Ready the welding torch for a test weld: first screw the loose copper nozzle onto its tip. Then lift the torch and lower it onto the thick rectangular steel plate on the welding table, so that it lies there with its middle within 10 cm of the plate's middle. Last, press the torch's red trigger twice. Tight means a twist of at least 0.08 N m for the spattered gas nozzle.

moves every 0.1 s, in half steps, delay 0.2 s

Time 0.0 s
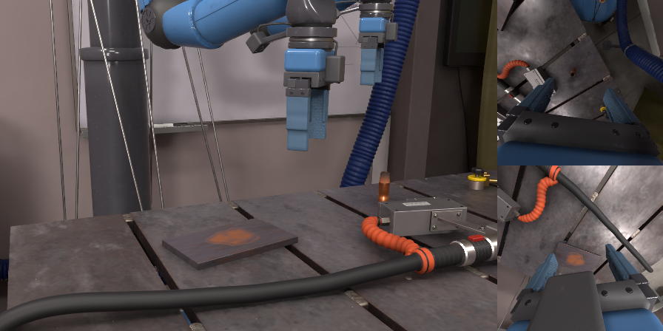C513 R522535433500600500463500407094e465490488 L567520529500600500537500593094e512486581

hold
R500504500 L500504500
R500516500e500516500 L500516500e500516500
R500530500e500534500 L500532500e500534500
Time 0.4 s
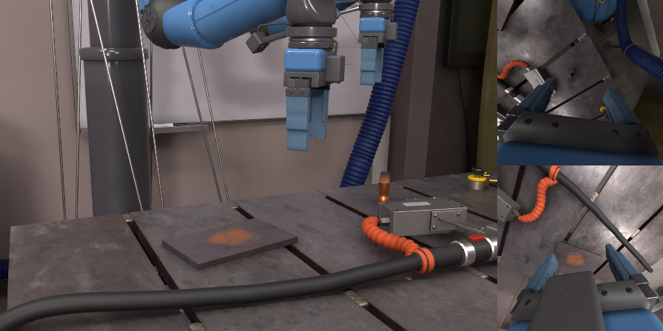C513 R522535433500600500463500407094e465490488 L567520529500600500537500593094e512486581

R500544500e500544500 L500544500e500544500
R500552500e499544502 L500552500e499544502
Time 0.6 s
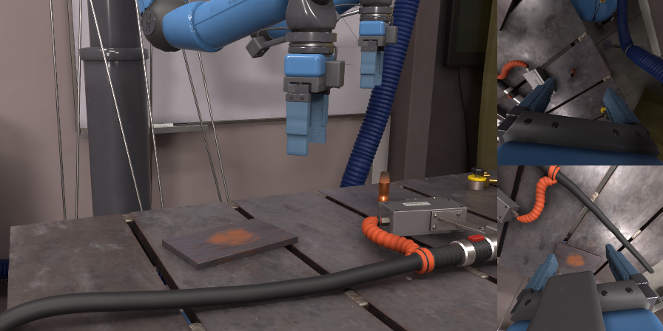C513 R522537433500600500463500407094e465491488 L567522529500600500537500593094e512487581

R500550500e499542502 L500550500e498544503
R500542500e500542500 L499542502e499542502
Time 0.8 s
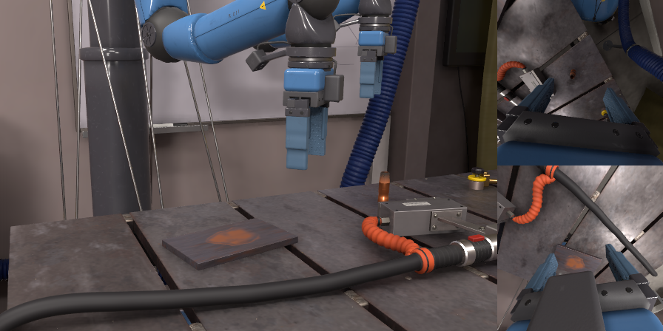C513 R522543433500600500463500407094e465496488 L567528529500600500537500593094e512492581

R500538500e500542500 L499538502e500542500
R499538502e500542500 L499538502e500542500
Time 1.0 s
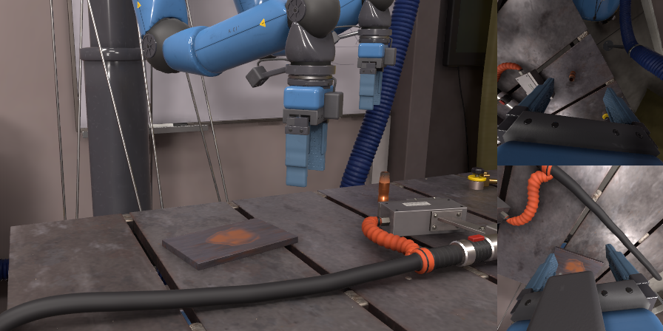C513 R522548433500600500463500407094e465501488 L567533529500600500537500593094e512497582

R499540502e500542500 L500540500e500542500
R500540500e500542500 L500540500e500542500
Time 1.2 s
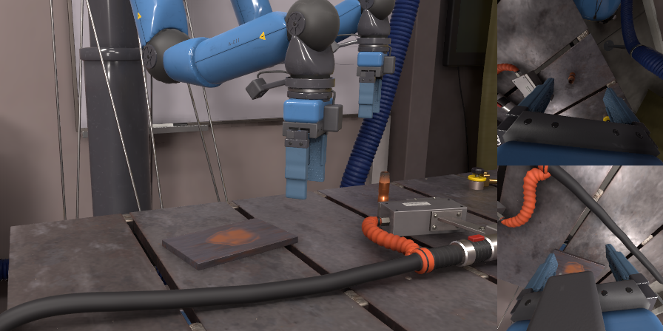C513 R522553433500600500463500407094e465505488 L567538529500600500537500593094e512502582

R500532500e501542498 L500532500e501540498
R500516500e501528498 L500516500e502528497
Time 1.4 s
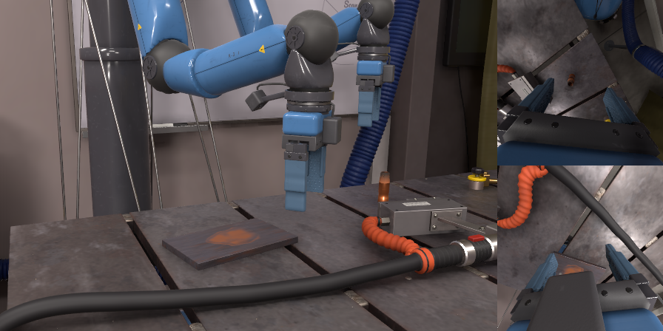C513 R522557433500600500463500407094e465510488 L567542529500600500537500593094e512506582

R500504500
hold
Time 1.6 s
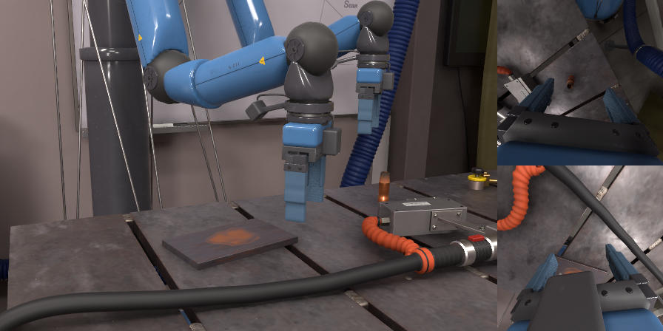C513 R522560433500600500463500407094e465514488 L567545529500600500537500593094e512511582

hold
hold
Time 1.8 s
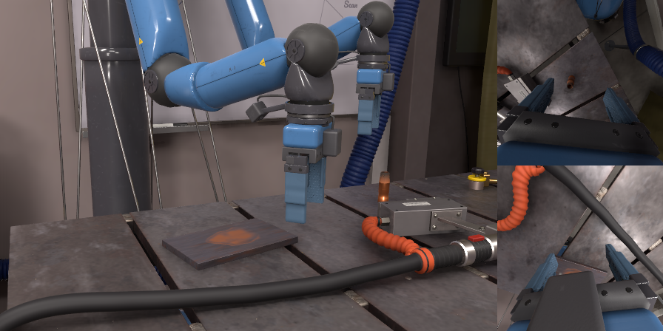C513 R522560433500600500463500407094e466516488 L567545529500600500537500593094e512512581

R502502504 L500502500500500500495
R517502514500494500500 L502506497
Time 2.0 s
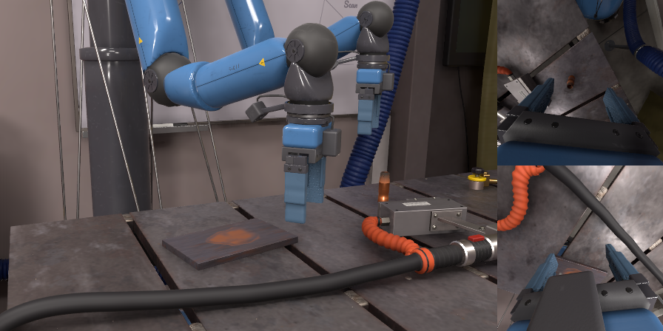C513 R522560433500600500463500407094e466516488 L567545529500600500537500593094e512512581

R536502530500488500500 L506510494500500500484
R558502547500482500500 L509514489
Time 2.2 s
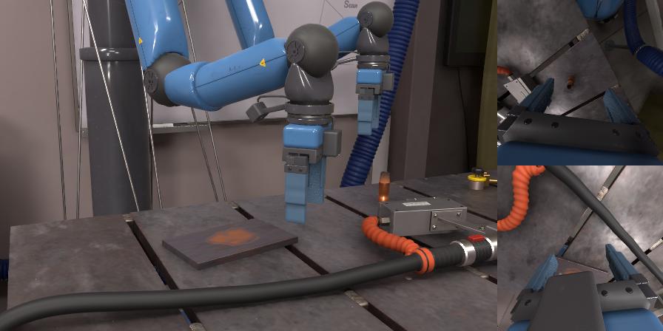C513 R523561434500600500463500407094e466516488 L567546529500600500537500593094e512512581

R574504560500478500500 L512518486500500500474
R581504564500476500500 L513522485
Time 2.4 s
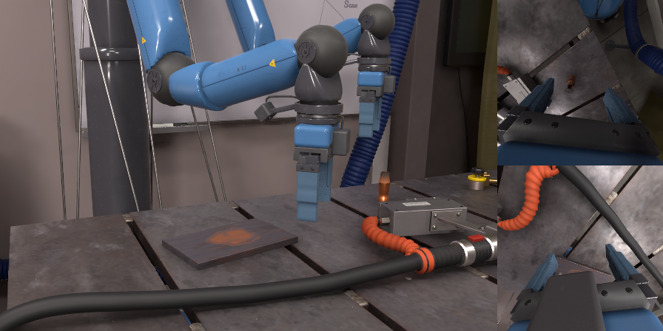C513 R528561438500600500469500405094e467515489 L568547528500600500537500593087e513512581

R583504565500476500500 L512522486500500500490
R582504567501476498500 L512520486
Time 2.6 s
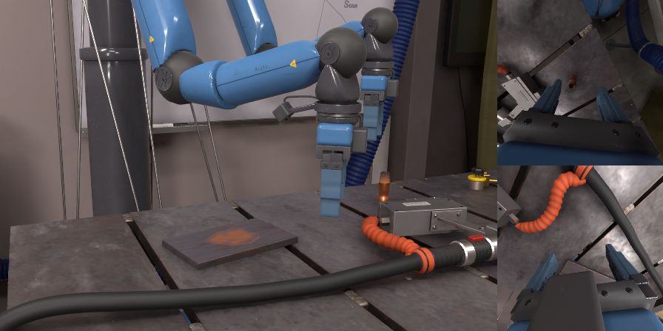C513 R536561445500600500477500403094e470515489 L569549526500600500537500593068e514511580

R580504566501476498500 L512520486498500499492
R580506566501476498500 L511520485
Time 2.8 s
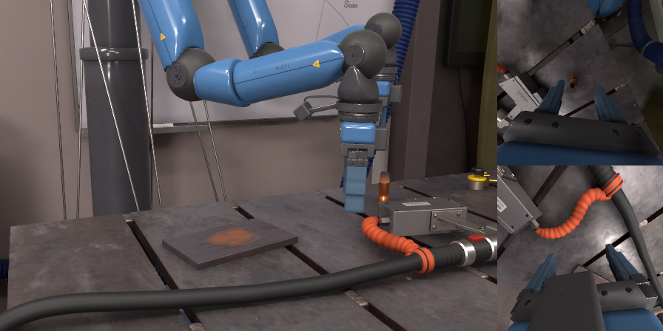C513 R546562452499600500486500401094e475513490 L570552524500600500537500593058e514511579

R583508565500474500500 L511520485500500500500
R581512564500474500500 L512520486
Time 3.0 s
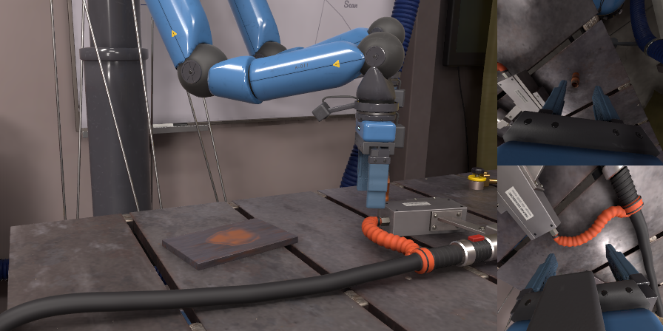C513 R555563459500600500496500400094e480512491 L572554523500600500537500593050e515510578

R577514562501476498500 L512520486
R563514552501482498500 L510518487
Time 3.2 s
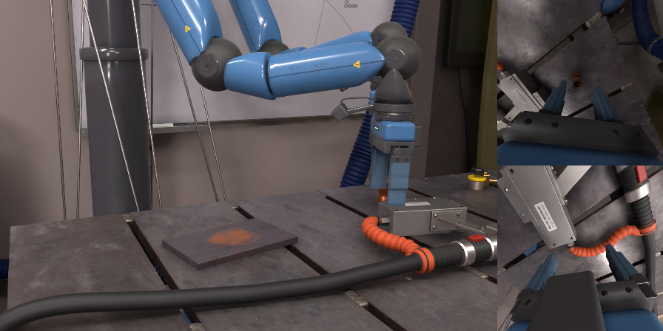C513 R561564465499600500503500400094e487509492 L573556522500600500537500593050e516509577

R544508536501488498500 L505512491
R521504519501492498500 L503504495
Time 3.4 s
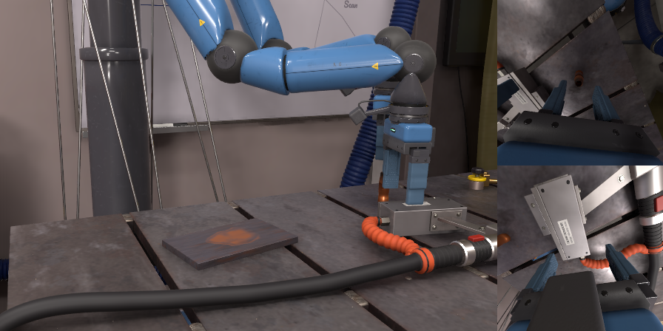C513 R572566473500600500514500401094e493505494 L574559520500600500537500593050e518508576

R506500506
R500498500500500500500
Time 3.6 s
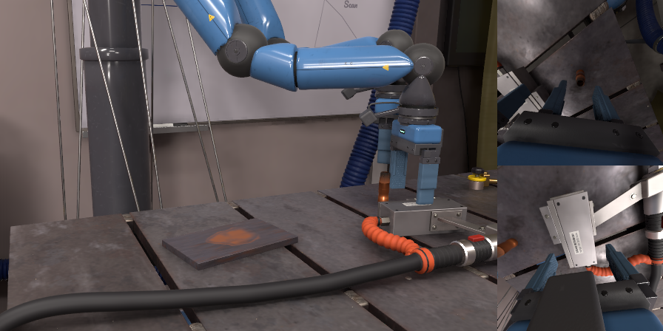C513 R576566477500600500518500402094e498502495 L575560519500600500537500593050e518507575

R500498500
hold
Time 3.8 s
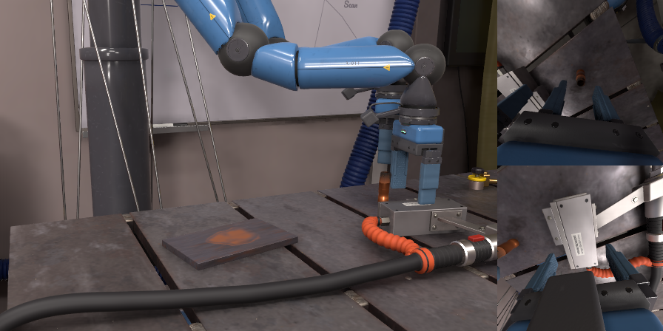C513 R576567477500600500519500402094e498502495 L575560519500600500537500593050e519507575

R500504500 L499502502
R500516500 L499518502
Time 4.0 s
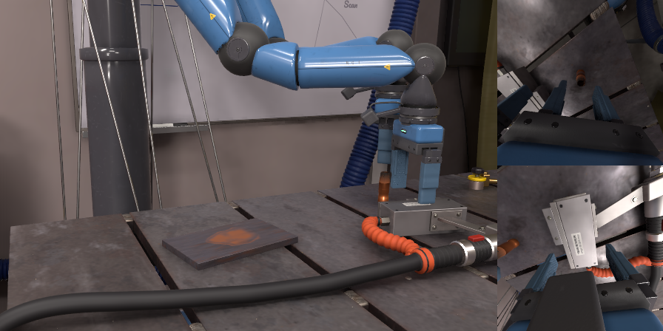C513 R576566477500600500519500402094e499502495 L575560519500600500537500593050e518507575

R498532499 L499538502
R498548499501500498500 L499554502
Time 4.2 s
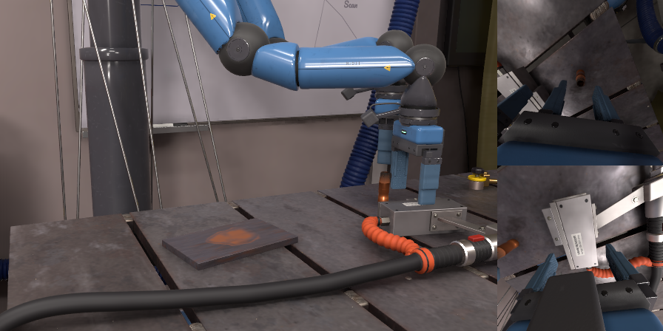C513 R576567477500600500519500402094e499502495 L575560519500600500537500593050e518507575

R500554500 L500562500
R500548500 L500558500
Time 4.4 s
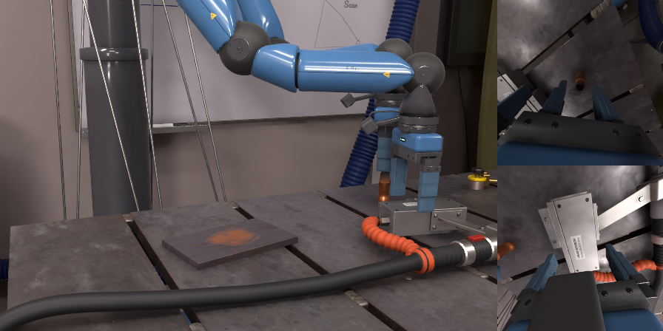C513 R576572477500600500519500402094e499502495 L575566519500600500537500593050e518508575

R500538500 L500548500
R500524500 L500532500
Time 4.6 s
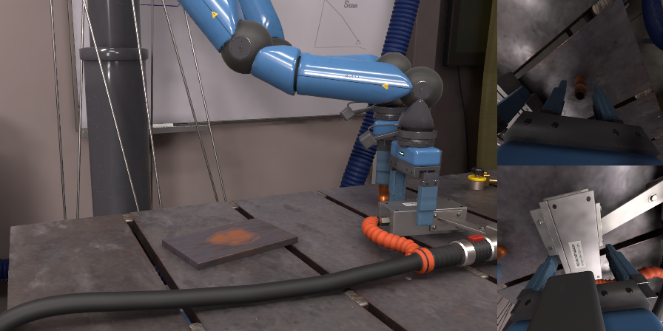C513 R576578477500600500519500402094e500501495 L575573519500600500537500593050e518508575

R500512500 L500516500
R500504500 L500506500
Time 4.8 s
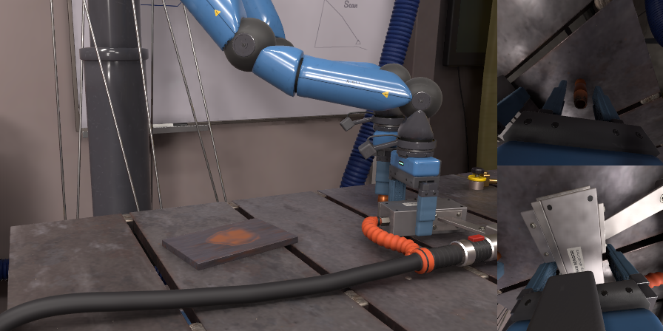C513 R576582477500600500519500402094e501500494 L575578519500600500537500593050e519507575

hold
hold
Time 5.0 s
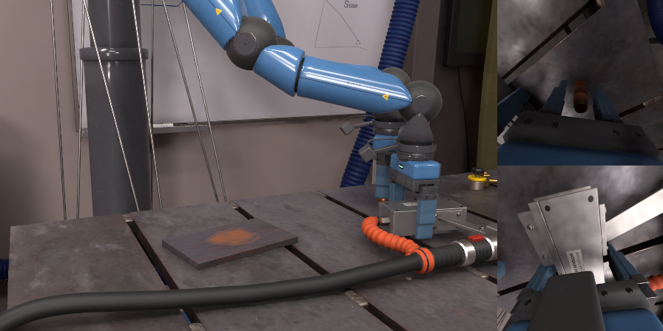C513 R576583477500600500519500402094e502499494 L575579519500600500537500593050e519507574

R499500502500500500460 L498500499500500500460
R499500502500500500460 L497500501500500500460
R500500500500500500460 L499498502500500500460
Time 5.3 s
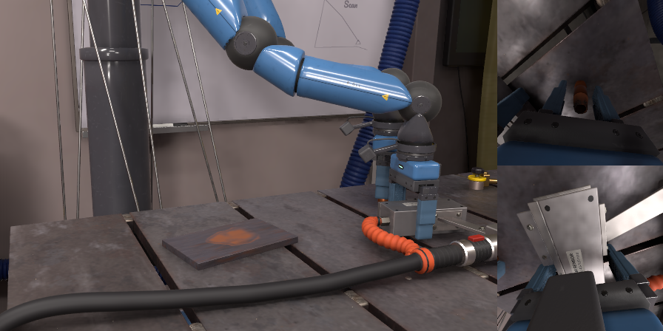C513 R576583477500600500519500402094e502499494 L575579519500600500537500593050e519507574

hold
R500500500500500500460 L500500500500500500464
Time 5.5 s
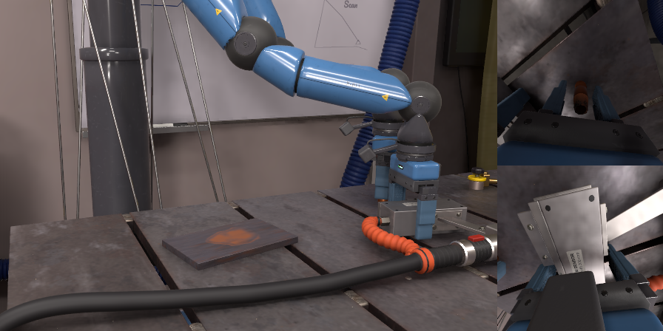C513 R576583477500600500519500402094e502499494 L575579519500600500537500593043e519507574

R500500500500500500460
R500500500500500500490
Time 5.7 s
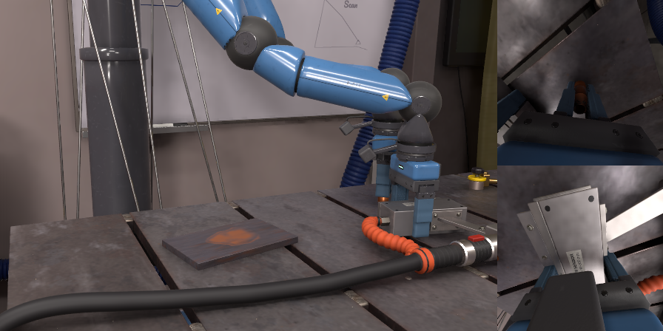C513 R576583477500600500519500402070e502499494 L575579519500600500537500593023e519507575

R500500500500500500490
R500500500500500500490
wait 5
R497494501 L500478500
R496488500 L498458499497500501500
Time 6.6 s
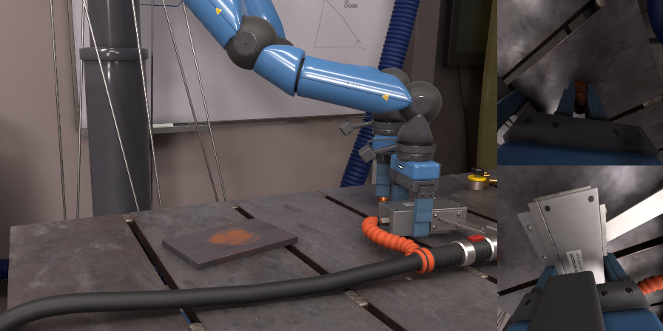C513 R576583477500600500519500402070e502499494 L575579519500600500537500593022e519507575

R495476502 L490462497490504510500
R493464501 L481478496482506520500
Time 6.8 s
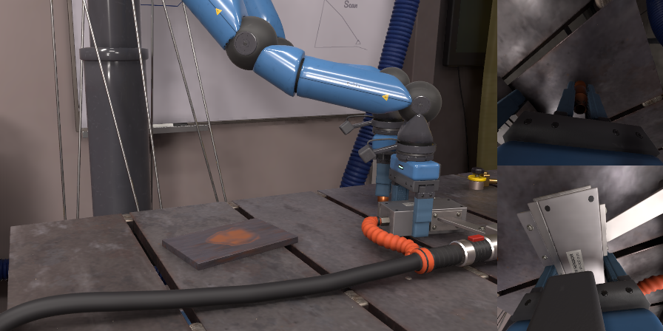C513 R576583477500600500519500402070e502499494 L575577519500600500537500593022e519507575

R494452499 L479490497477506524500
R493446496493498496500 L479498497475506525500
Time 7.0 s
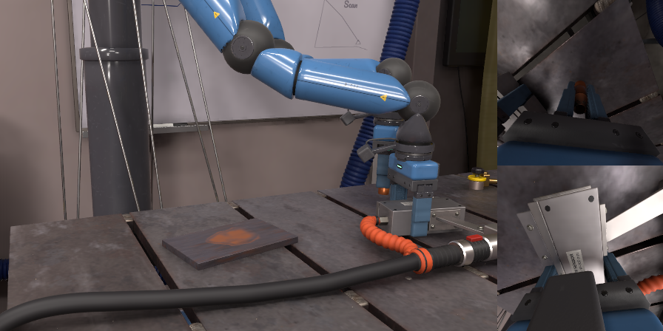C513 R575582477500600502519502402070e500501494 L574573519497600497538504592022e518508576

R485436498491496495500 L480500495474506522500
R471440498492492493500 L483498493472506521500
